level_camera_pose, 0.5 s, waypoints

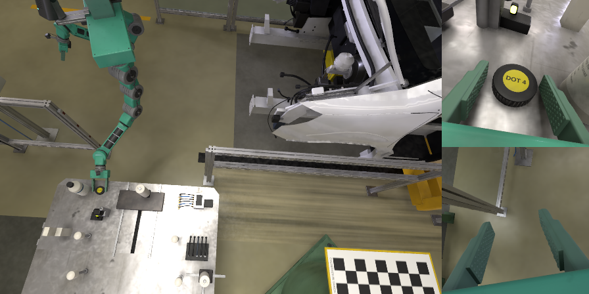R -1011 1263 1170, -47 87 -16, -32 0 95, 62. L -699 1545 289, 0 37 -93, -100 0 0, 72. Base. Camera 1562, 7 92 38, 100 -8 0
R247816543453587484468500595062 L325886322500537407400500500072 B500500500

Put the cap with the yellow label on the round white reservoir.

L325887322500537407400500500045
